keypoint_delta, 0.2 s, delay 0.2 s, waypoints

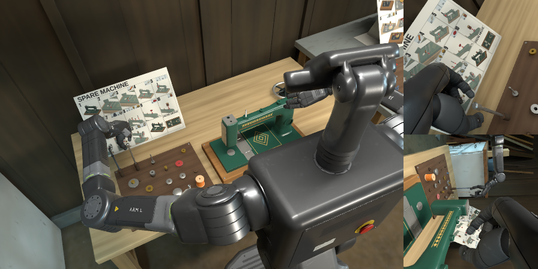R 259 755 793, -54 68 50, -78 -18 -60, 10, tips 15 29 124, 15 64 125, 6 43 75, -10 40 66, -22 39 59. L -363 853 735, 0 100 0, -23 0 -97, 15, tips 15 -26 125, 15 -68 126, 7 -44 74, -10 -40 66, -21 -39 59. Base. Camera 1036, -6 75 66, 100 8 0

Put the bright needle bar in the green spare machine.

R500499500504502501497501496t500500500i499501501m500500500r500501499l500500499 L501502499501501506498501496t500494500i500506500m500500500r500500499l500500500 B500500500
